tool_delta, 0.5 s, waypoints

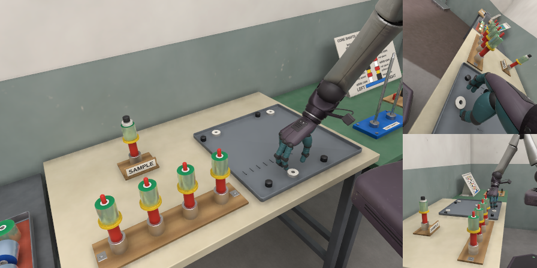R 241 573 717, -1 100 0, -93 -1 -37, 51, tips 15 14 124, 24 80 125, 6 80 125, -10 40 66, -22 39 60. Base. Camera 628, -4 53 84, 100 7 0

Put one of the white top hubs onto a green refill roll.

R500497522500501502484t501515498i499492499m500492498r500500499l500500500 B500500500
